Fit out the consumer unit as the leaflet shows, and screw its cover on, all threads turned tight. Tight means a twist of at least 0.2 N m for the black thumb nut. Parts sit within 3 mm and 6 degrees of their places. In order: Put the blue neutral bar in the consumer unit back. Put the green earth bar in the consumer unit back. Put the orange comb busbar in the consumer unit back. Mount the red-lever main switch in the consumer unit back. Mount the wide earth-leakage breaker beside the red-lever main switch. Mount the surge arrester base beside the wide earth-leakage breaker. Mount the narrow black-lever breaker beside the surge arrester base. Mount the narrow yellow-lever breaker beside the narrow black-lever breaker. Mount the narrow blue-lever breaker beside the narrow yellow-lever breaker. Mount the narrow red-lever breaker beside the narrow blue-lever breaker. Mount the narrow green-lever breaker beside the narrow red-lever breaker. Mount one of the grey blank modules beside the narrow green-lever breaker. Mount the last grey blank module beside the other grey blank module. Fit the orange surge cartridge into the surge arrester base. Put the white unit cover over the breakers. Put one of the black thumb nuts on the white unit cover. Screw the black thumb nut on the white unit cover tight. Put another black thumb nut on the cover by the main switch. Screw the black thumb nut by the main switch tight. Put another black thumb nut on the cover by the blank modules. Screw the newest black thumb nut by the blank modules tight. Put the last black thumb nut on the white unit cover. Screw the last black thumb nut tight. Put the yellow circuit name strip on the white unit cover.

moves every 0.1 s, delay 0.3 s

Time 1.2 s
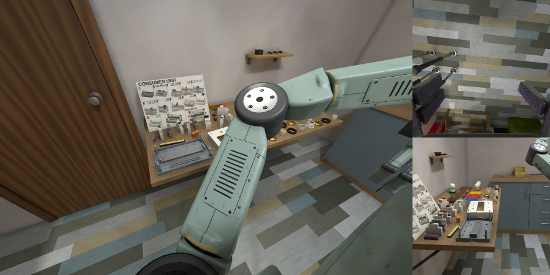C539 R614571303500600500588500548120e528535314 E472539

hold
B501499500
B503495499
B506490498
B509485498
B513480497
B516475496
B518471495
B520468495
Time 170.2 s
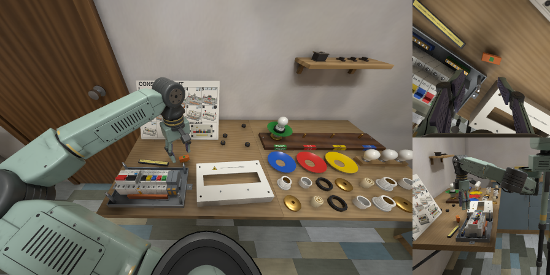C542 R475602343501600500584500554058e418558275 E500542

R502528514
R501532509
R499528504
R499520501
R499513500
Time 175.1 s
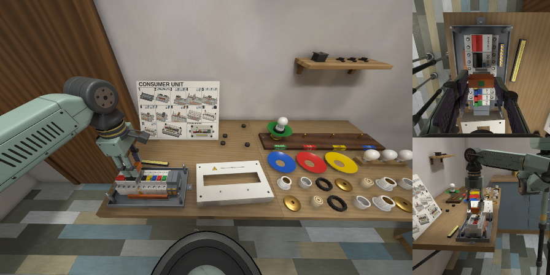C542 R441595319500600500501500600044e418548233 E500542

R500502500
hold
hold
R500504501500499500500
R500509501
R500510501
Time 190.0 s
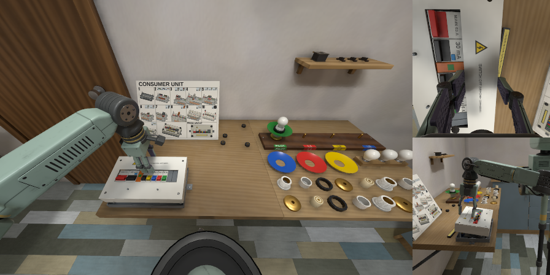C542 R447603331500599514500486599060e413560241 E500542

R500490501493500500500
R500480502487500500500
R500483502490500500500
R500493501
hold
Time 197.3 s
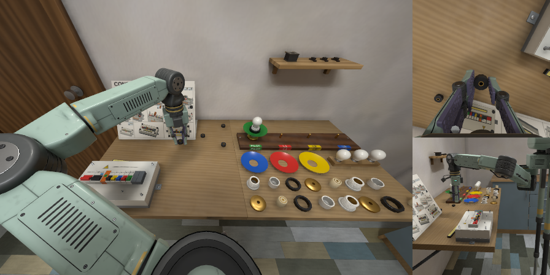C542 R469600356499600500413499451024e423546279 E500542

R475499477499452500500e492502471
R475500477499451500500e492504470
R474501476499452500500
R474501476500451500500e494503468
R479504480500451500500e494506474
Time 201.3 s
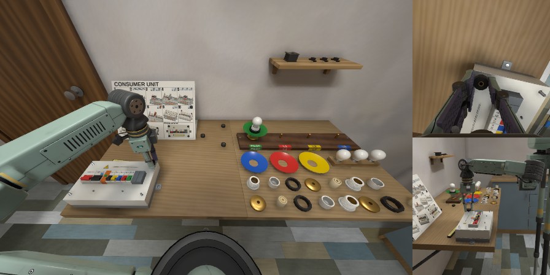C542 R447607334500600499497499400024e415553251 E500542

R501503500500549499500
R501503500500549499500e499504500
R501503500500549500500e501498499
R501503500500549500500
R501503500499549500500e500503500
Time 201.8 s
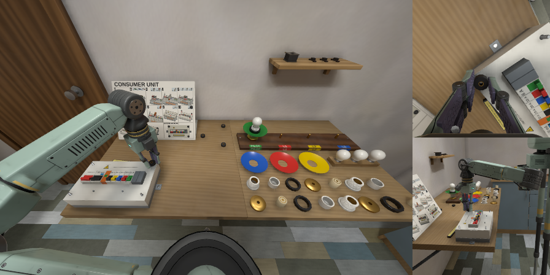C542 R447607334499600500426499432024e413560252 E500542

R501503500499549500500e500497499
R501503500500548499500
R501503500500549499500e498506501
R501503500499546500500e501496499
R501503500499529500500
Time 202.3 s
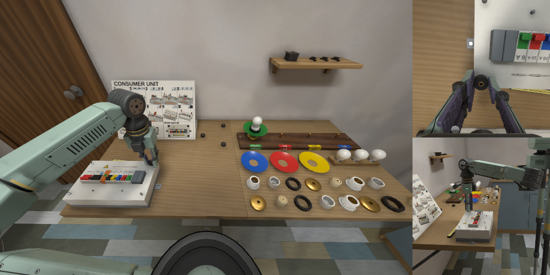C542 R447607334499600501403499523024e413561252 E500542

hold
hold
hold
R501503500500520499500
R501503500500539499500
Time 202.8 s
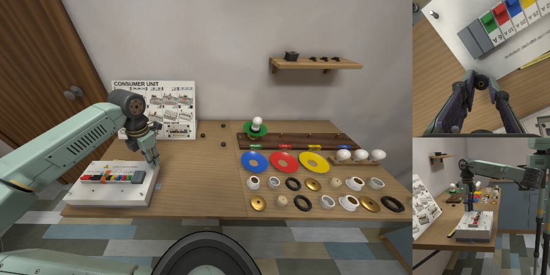C542 R447607335499600500416499554024e413559252 E500542

R501503500500547500500e500500499
R501503500500548500500e501494498
R501503500500549500500
R500503500500549500500e499502500
R500503500499548500500e501498499
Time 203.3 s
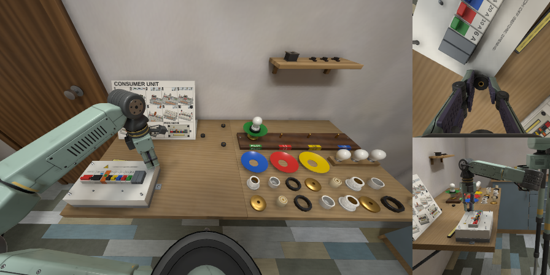C542 R447607335499600501472499596024e413560252 E500542

R500503500499549500500
R500503500500548500500e499504501
R500503500500547500500e500495499
R500503500500549500500
R500503500499549500500e500506501
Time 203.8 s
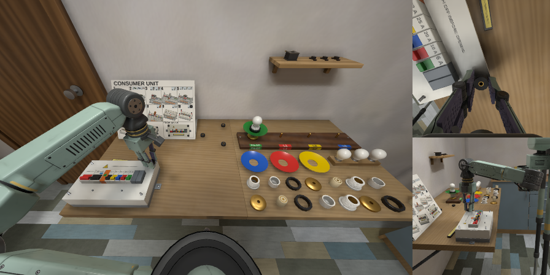C542 R447608334500600501555499584024e413562252 E500542

R500503500499548500500e501497500
R500502500500547500500
R500502500500548500500e498506502
R500502501500545500500
R501502501500528500500
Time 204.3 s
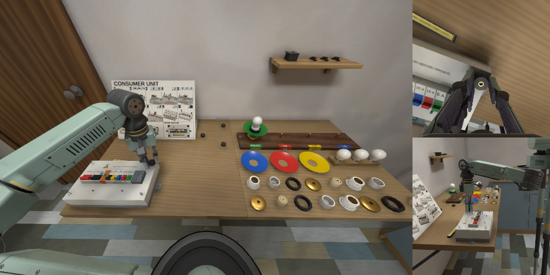C542 R447607334500600500598500520024e413561252 E500542

R500502501500511500500
hold
hold
R500502501500500500514
R501502501500500500510
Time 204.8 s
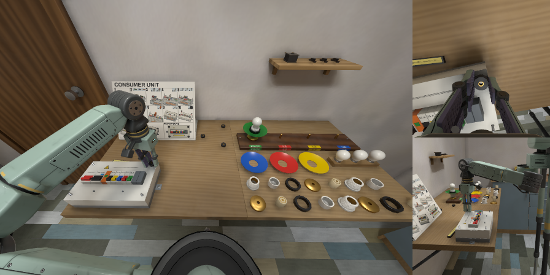C542 R447608334500600500597500477024e412564253 E500542

hold
hold
R499500500500496500500
R499500500500477500500
R500500500500456500500
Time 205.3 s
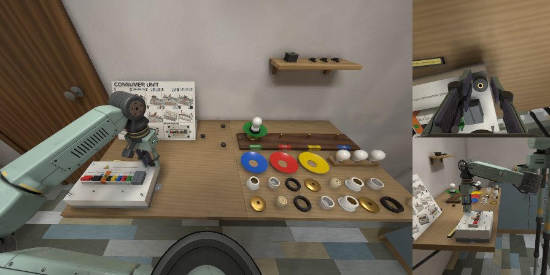C542 R447608335500600500597500477034e412564253 E500542

R500500499500446500500
R500500500500443500500
R500500500500444500500e505480494
R500500500500444500500
R500500500500444500500
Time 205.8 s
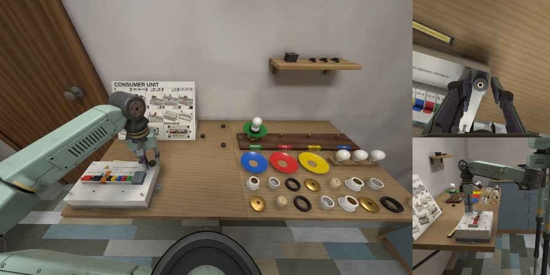C542 R447608335500600500582500557034e413559251 E500542

R500500500501443500500
R499500500501444500500e502494497
R499499499500443500500
R500500500500444500500e500500500
R500500500500443500500e500501501
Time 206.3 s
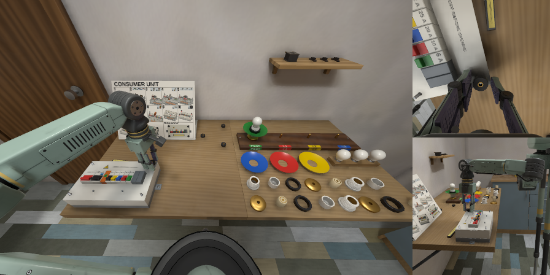C542 R447608335500600501494499600034e416549249 E500542

R501500500500443500500e498506501
R500500500500445500500e499502501
R500500500500444500500e501498500
R500500500500444500500e500500500
R500500500500443500500
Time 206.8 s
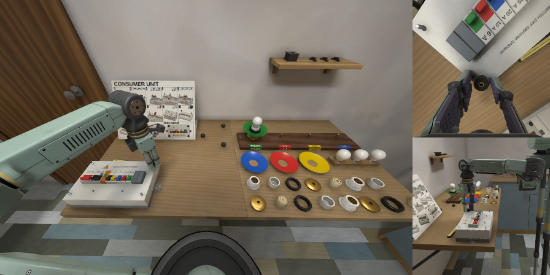C542 R447607334499600500417499555034e416550250 E500542

R500500500500443500500e499502500
R500500499500444500500e500501500
R500500500500444500500e499502500
R500500500500443500500e500499500
R500500500500444500500e501497500
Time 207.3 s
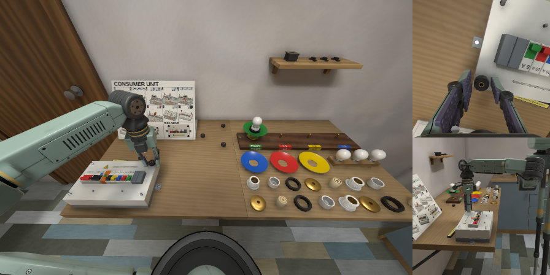C542 R447607334500600500409500458034e416549250 E500542

R500500500500444500500e500500500
R500500500500444500500e500501500
R500500500500443500500e498504501
R499500500500443500500
R500500500500444500500e505487498
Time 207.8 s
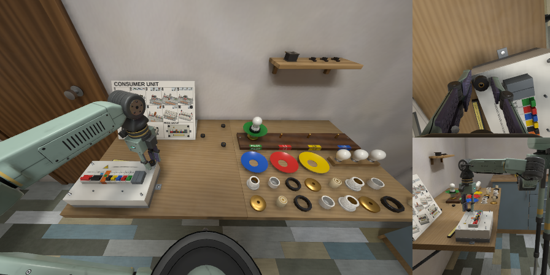C542 R447607334500600500490500401034e416549249 E500542

R500501500500447500500
R500500500500466500500
R500500500500487500500
hold
R500500500500500500466
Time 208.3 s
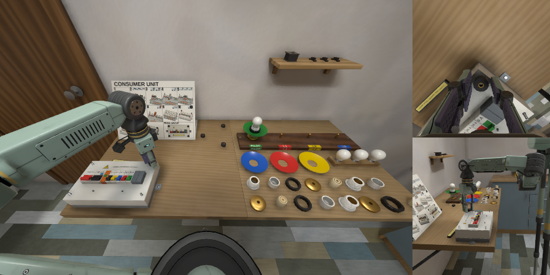C542 R447608334500600500572500430034e418543249 E500542

R500500500
hold
hold
hold
hold
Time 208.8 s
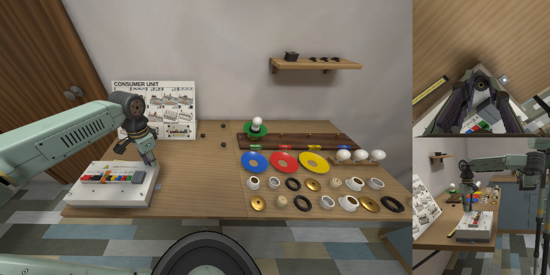C542 R447608334500600500573500432024e418543249 E500542

R500500500500504500500
R500500500500523500500
R500500500500544500500
R500500500500553500500
R500500500500555500500e492523504
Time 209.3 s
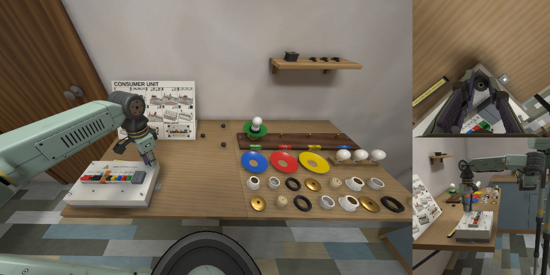C542 R447608334500600500563499422024e418545249 E500542

R501500500500556500500
R501500500500556500500
R501500500500555500500
R501500501500557500500
R501500501500556500500
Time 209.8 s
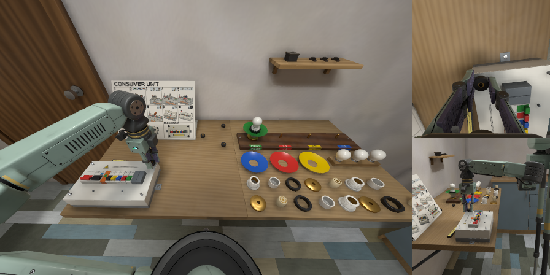C542 R447608334499600500458499409023e414555251 E500542

R501500501500556500500e499504502
R501500501500557500500
R501500501500556500500e500502501
R501500501500556500500e501495500
R501500501500557500500
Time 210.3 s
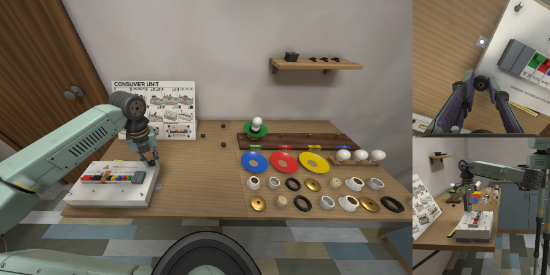C542 R447608334499600500401499488023e413561252 E500542

R501500501500557500500e499504502
R501500501500556500500e501497500
R501500501500556500500
R501500501500556500500e500504502
R501499501500557500500e501497500
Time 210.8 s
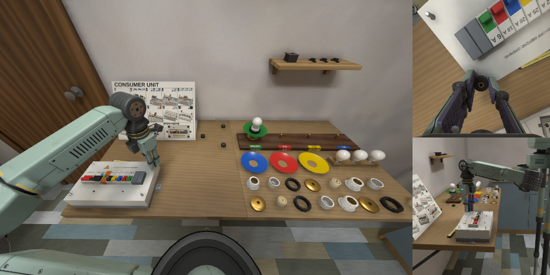C542 R447608334499600501431499572023e413562252 E500542

R501499501500557500500
R501499501500557500500e501497500
R501499501500557500500e501495500
R501499501500557500500
R501499501500556500500e501496501
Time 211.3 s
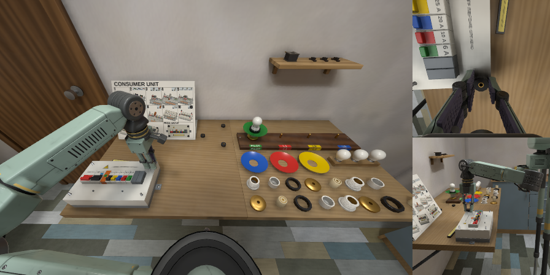C542 R447608334500600501526499597023e413562252 E500542

R501499501500557500500e501496501
R500499501500557500500
R500499501500557500500
R501499501500553500500
R501499501500533500500
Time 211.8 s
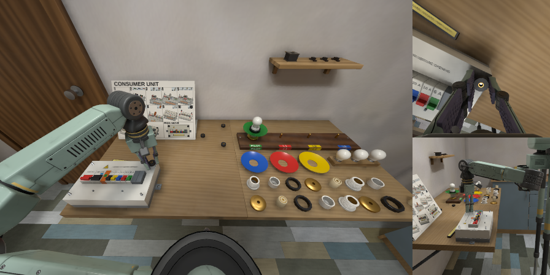C542 R447608334501600500596499528023e413562252 E500542

R501499501500513500500
hold
hold
R501499501500500500515
R501499501500500500510
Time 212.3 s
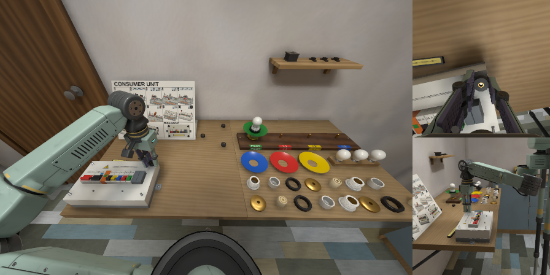C542 R447608334501600500597499477023e412567254 E500542

hold
R500499500
R499500500500496500500
R499500500500477500500
R500500500500456500500
R500500499500445500500e503482493
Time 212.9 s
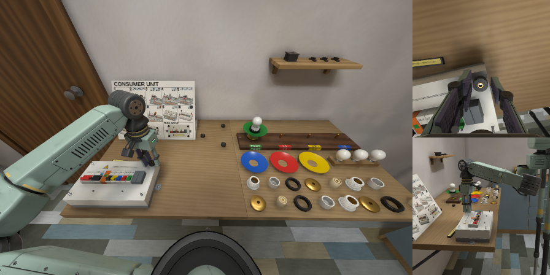C542 R447608335501600500597499477034e412566254 E500542

R500500499500444500500
R500500499500443500500
R501500500500444500500
R500500500500444500500
R500500500500444500500
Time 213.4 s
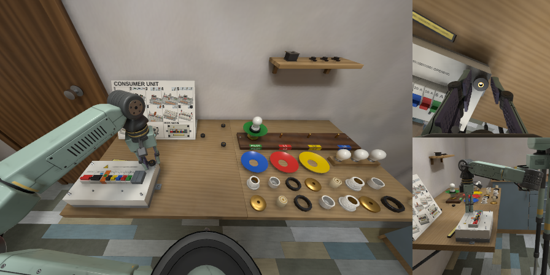C542 R447607334500600500576500565034e414558251 E500542

R500500500500443500500
R499500500500444500500e503488497
R499499500501444500500e501495498
R500500500500445500500e501496498
R500500500500444500500e500501500
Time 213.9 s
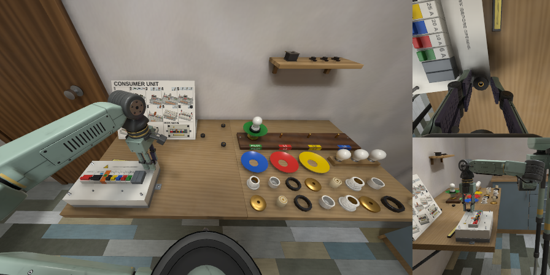C542 R447607335500600500493500600034e416549250 E500542

R500500500500443500500
R500500500500443500500e499502500
R500499500500443500500e500500501
R500500501500444500500e498506501
R500500500500443500500e500500500
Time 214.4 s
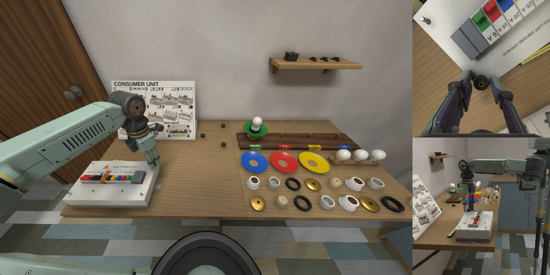C542 R447608334499600500407500537034e416548249 E500542

R500500500500445500500e500501500
R500500499500444500500e500499500
R500501500500444500500e501497500
R500500500500443500500e500500501
R500500500500443500500
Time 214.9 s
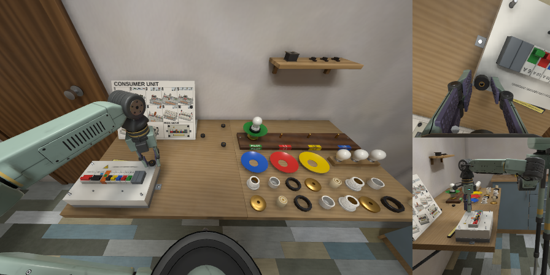C542 R447607334500600500414500449034e416549250 E500542

R500500500500444500500e499502500
R500500499500444500500e500501500
R501500500500444500500e499502500
R500500500500443500500e500499500
R500500500500447500500
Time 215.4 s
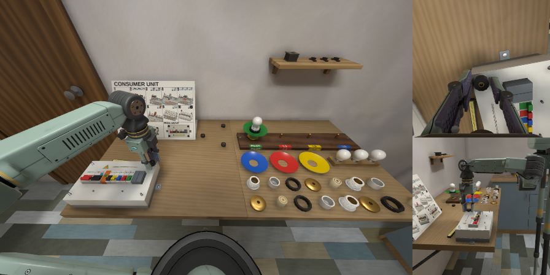C542 R447608334500600500500500400034e416549249 E500542

R499500500500467500500
R500499500500488500500
hold
R500500500500500500466
hold
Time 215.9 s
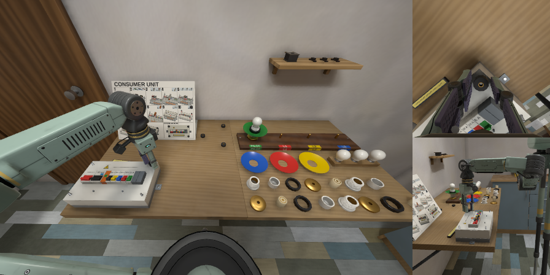C542 R447608334500600500573500432034e417546249 E500542

hold
hold
hold
hold
hold
hold
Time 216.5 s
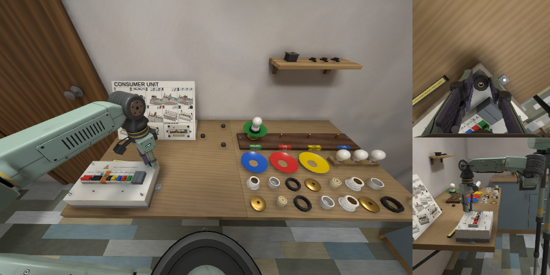C542 R447608334500600500573500432024e417546249 E500542

R500500500500504500500
R500500500500523500500
R500500500500543500500e494519503
R500500500500554500500
R500500500500556500500
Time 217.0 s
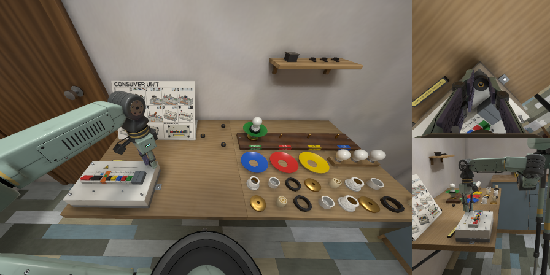C542 R447608334500600500563500422024e417547249 E500542

R500500501500555500500
R500500501499557500500
R500500501500556500500
R500500501500556500500
R501500501500555500500e499503502
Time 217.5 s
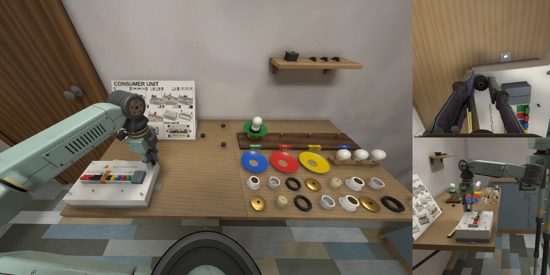C542 R447607334500600500468500405024e414557251 E500542

R501501501500557500500
R501500501500556500500e501498500
R501500501500556500500e501496500
R501500501500556500500
R501500501500557500500e500501501
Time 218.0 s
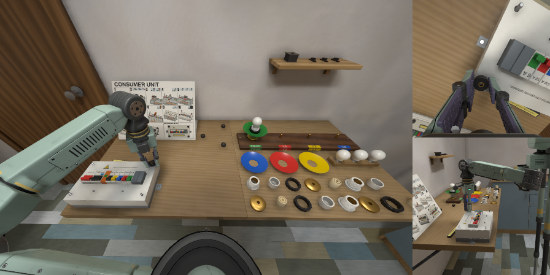C542 R447607334499600500401499488024e413560252 E500542

R501500500500556500500e501497499
R501500500500556500500
R501500500500557500500e501497500
R501500500500557500500e501496500
R501500500500556500500
